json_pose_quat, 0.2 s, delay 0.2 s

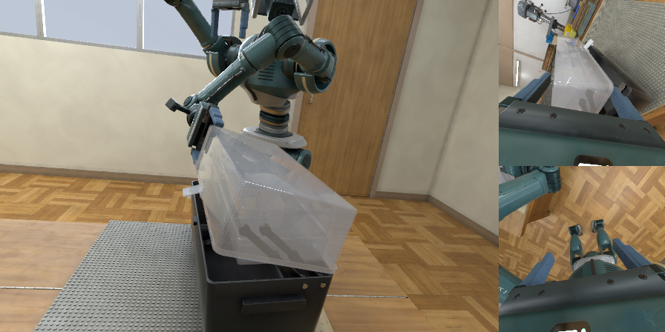R 289 11 505, 0 0 -100, 0 -100 0, 110. L 564 244 228, 52 81 -27, 5 -35 -94, 110. Camera 1053 739 401, -76 -58 -29, -63 77 11
{"right": {"position": [0.289, 0.011, 0.505], "rotation": [0.001, -1.000, 0.000, 0.000], "gripper": 0.110}, "left": {"position": [0.564, 0.244, 0.228], "rotation": [0.557, -0.786, 0.132, -0.235], "gripper": 0.110}}

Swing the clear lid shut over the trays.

{"right": {"position": [0.289, 0.012, 0.505]}, "left": {"position": [0.567, 0.242, 0.218], "rotation": [0.560, -0.782, 0.162, -0.220]}}
